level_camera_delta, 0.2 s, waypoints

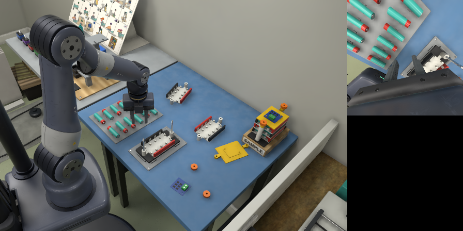R -98 807 797, 0 100 0, 99 0 12, 38. Base. Camera 878, 3 70 72, 100 -4 0

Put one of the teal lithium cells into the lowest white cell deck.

R474513525500464500493 B500500500
